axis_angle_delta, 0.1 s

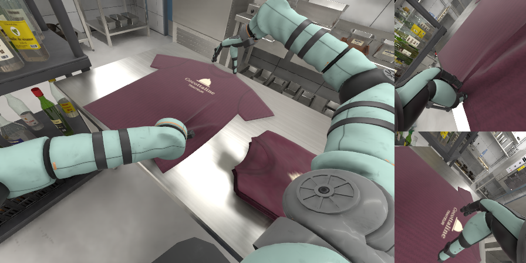R 561 -481 190, 0 0 -100, 98 18 0, 81, tips 13 -10 103, 18 89 104, 3 90 105. L 458 -134 13, 0 0 -100, -96 -27 0, 0, tips 14 -38 102, 19 -49 105, 2 -44 103. Base. Head -35 40. Camera 168 -51 473, 48 -44 -76, -56 -82 12

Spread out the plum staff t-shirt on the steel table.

right position: 0.1 0.0 -0.1; thumb: 0.0 0.0 0.0; index: 0.0 0.0 0.0; middle: 0.0 0.0 0.0
left position: 0.1 0.5 0.3; rotation: 0.41 0.91 0.01 0.3; thumb: 0.3 -2.7 -1.6; index: -0.3 2.2 -1.1; middle: 0.2 0.7 -0.3
base: 0.0 0.0 0.0
head: 0.1 0.0
